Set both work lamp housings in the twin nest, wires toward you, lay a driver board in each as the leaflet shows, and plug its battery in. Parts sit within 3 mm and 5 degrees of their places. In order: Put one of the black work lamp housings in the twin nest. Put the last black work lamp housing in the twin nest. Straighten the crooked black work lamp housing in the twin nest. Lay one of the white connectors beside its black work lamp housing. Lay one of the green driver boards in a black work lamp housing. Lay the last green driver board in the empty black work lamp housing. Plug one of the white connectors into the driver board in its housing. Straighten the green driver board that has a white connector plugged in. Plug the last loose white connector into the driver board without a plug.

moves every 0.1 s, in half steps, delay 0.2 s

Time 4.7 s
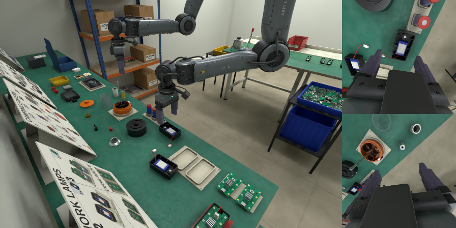C536 R431595484499600500479500598094e516543514 L496625408499600502569499572080e581549397

L502508506502502502500
L500500500
L500500498500500500500
L500502500
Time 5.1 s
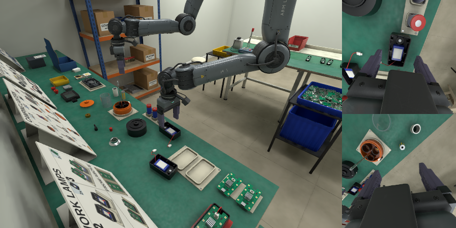C536 R431595484499600500479500598094e516543514 L497629410499600503572499570080e581549396

L500514498
L502528494500498500500
L504542492
L504550492
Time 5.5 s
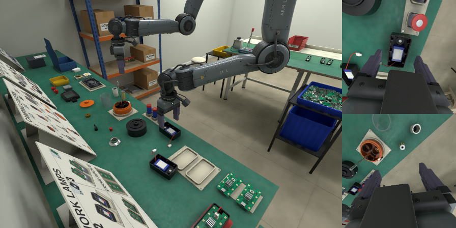C536 R431595484499600500479500598094e516543514 L497632409499600503571499570080e580549395

L502540496
L500524498
L500510500
hold
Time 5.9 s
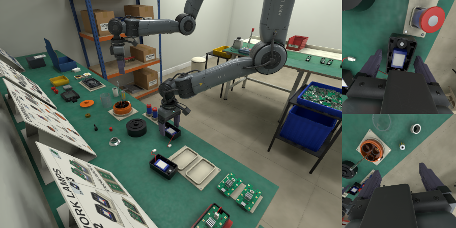C536 R431595484498600500479500598094e516543514 L497640408499600503571499570080e577549393

hold
L500500500500500500472
hold
hold
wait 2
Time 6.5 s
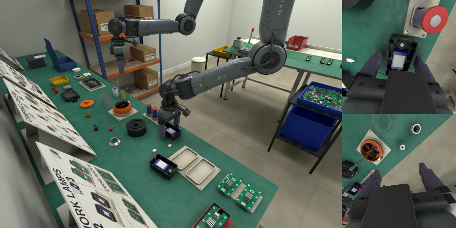C536 R431595484499600500479500598094e516543514 L497641408499600503571499570080e577549393

hold
hold
hold
L500498500
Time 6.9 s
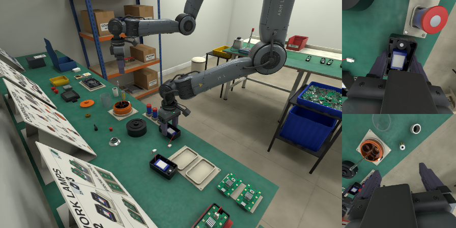C536 R431595484499600500479500598094e516543514 L497641408499600503571499570056e577549393

L500488500
L500474498
L500446500
L500422500
L502428500
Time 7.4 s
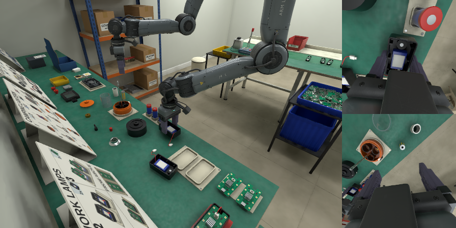C536 R431595484499600500479500598094e516543514 L497634408498600503571499570056e580549394

L502448500
L500472500
hold
hold
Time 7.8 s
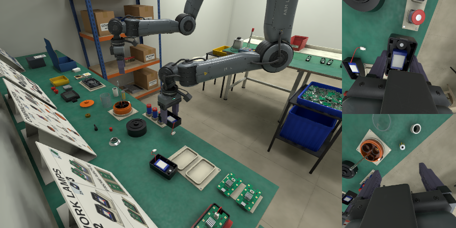C536 R431595484499600500479500598094e516543514 L498622408499600503571499570056e584549398

hold
hold
hold
L508490494500484500500
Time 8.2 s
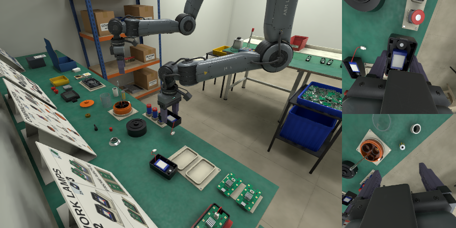C536 R431595484499600500479500598094e516543514 L498622408499600503571499570056e584549398

L517480485500464500500
L531478475500446500500
L539478469500432498500
L541482466500426498500
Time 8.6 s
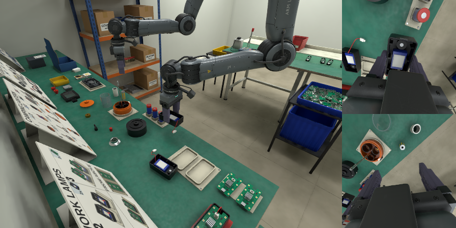C536 R431595484499600500479500598094e516543514 L502619405498600503551499586056e589548401

L539488467498424500500
L539494467498424500500
L539498465500424498500
L537502465500424498500
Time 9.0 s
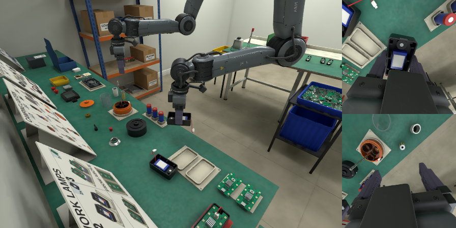C536 R431595484499600500479500598094e516543514 L511616397497600501495499600056e599545406

L537506467500426500500
L539514465500434500500
L541520464500446500500
L539530465498464500500
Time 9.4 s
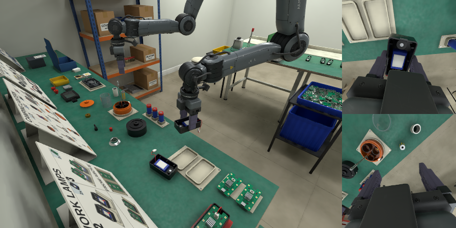C536 R431595484499600500479500598094e516543514 L520618390497600501442498582056e603543414

L535538467498482498500
L519544471
L503548480
R498500500 L489546478
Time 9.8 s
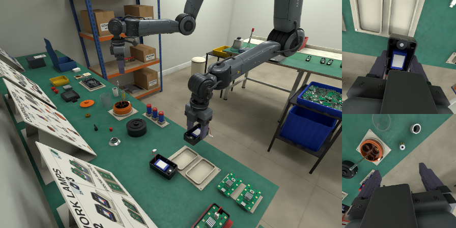C536 R431595484499600500479500598094e516543514 L527626383498600500428499570056e601542420

L477538471
L467526463
L463514461
L465508463
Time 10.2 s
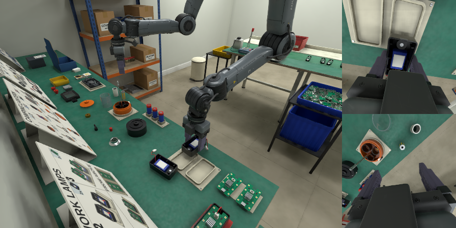C536 R431595484498600500479500598094e516543514 L522635376498600499429499570056e593546417

L469502465
L475500475
L481500485
hold
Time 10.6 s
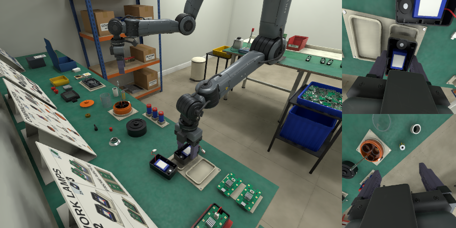C536 R431595484498600500479500598094e516543514 L515636369498600500429499570056e585548413

L498498498
hold
L500500500
hold
L500504500
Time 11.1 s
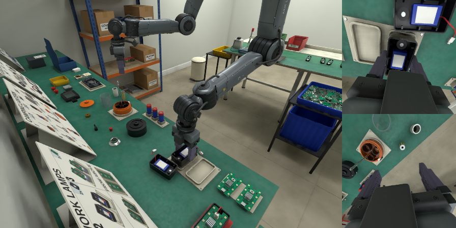C536 R431595484499600500479500598094e516543514 L514636368498600499429499570056e584548412

L500508500500500502500
L502512500
L502514500
L500510500
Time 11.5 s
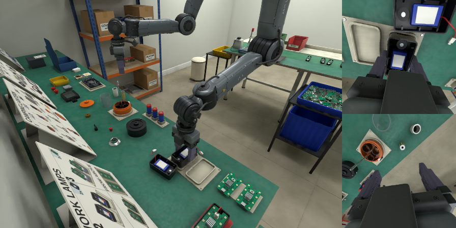C536 R431595484499600500479500598094e516543514 L514637368497600499429498570056e584548412

L500508500500500500515
L500504500500500500512
hold
hold
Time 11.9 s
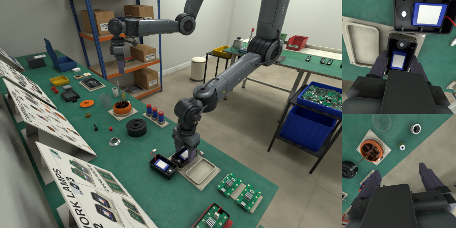C536 R431595484499600500479500598094e516543514 L514640368497600499429498570056e583548412

hold
hold
hold
hold
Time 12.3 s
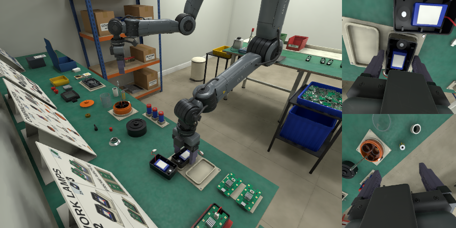C536 R431595484499600500479500598094e516543514 L514640368497600499429498570068e583548412

L500480500
L498464498500496500500
L492470496500480500500
L482480493500462500512
L472486487500438500500
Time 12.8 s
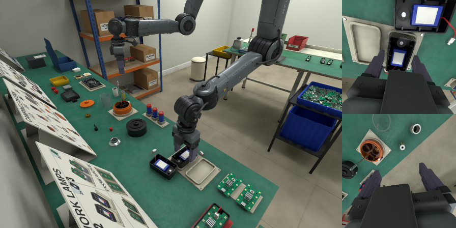C536 R431595484499600500479500598094e516543514 L514635368497600499426498568068e584548413

L467488483500420498500
L461492481500414500500
L459492479498414500500
L463492481500414498500
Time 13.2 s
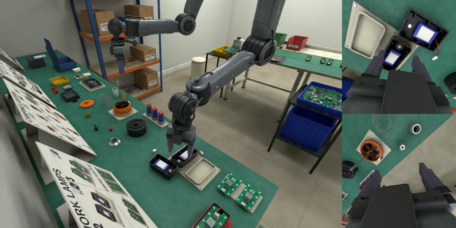C536 R431595484498600500479500598094e516543514 L507632365498600498403499523080e574549414

L465492481500414500500
L463492481498412500500
L463490479498416498500
L465490481500434500500
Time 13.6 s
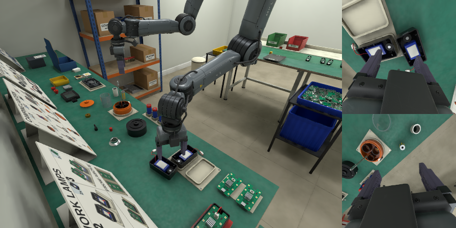C536 R431595484498600500479500598094e516543514 L499630361500600497410498456080e560548414

L469494485500452500500
L484498493500474498500
hold
hold
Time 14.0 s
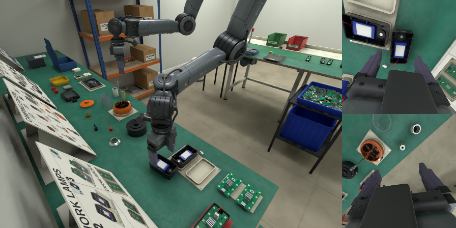C536 R431595484498600500479500598094e516543514 L491628358501600497440499420080e550546412

hold
L504510498
L508524496
L508538498
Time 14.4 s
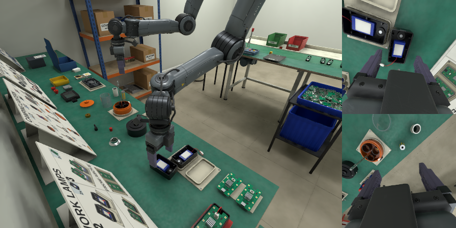C536 R431595484499600500479500598094e516543514 L491628358502600497440499420080e550546412

L506546500
L502536502
L502526504
L506526506498500502472
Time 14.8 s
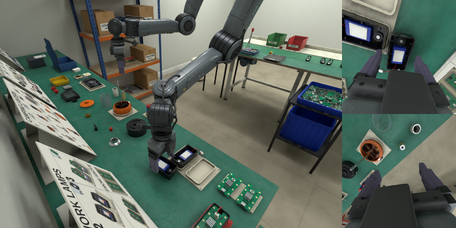C536 R431595484498600500479500598094e516543514 L492636357502600498440499420080e547545411

hold
hold
L508524508
hold
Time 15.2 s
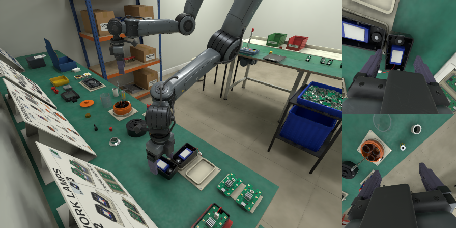C536 R431595484498600500479500598094e516543514 L492636357504600499440502420072e546545410

hold
L506502504
L506490504
L506462502
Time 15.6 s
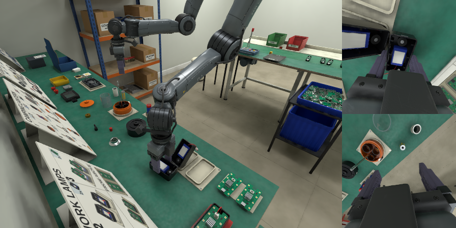C536 R431595484498600500479500598094e516543514 L492638357501600497440499420056e547545412

L504430504
L498422502
L498434500e535510475
L500458500
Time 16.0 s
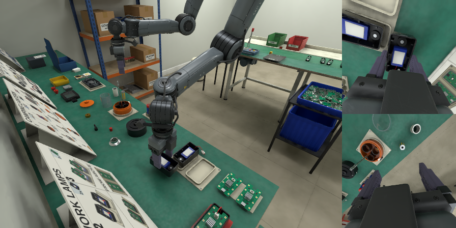C536 R431595484499600500479500598094e516543514 L493627358501600497440498420056e552547412

hold
hold
L498498500
hold
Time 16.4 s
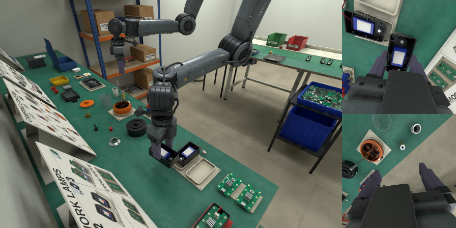C536 R431595484499600500479500598094e516543514 L493620358501600497440499420056e555548409

hold
hold
hold
hold
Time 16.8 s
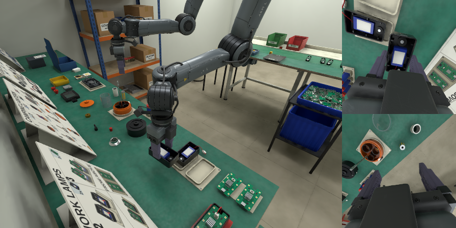C536 R431595484499600500479500598094e516543514 L493620358501600497440499420056e555548409

Le510502496
Le522504491
Le526506489
L502500500500502500500e526504491
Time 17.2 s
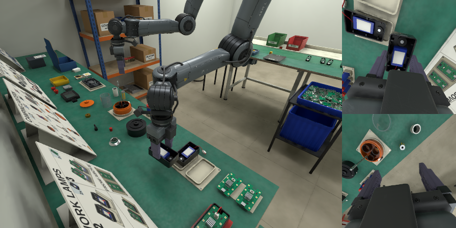C536 R431595484499600500479500598094e516543514 L492620358501600497440498420056e558548408

L512492502500516500500e538504493
L528484505500534500500
L546478510500554498500
L557474516500572496500
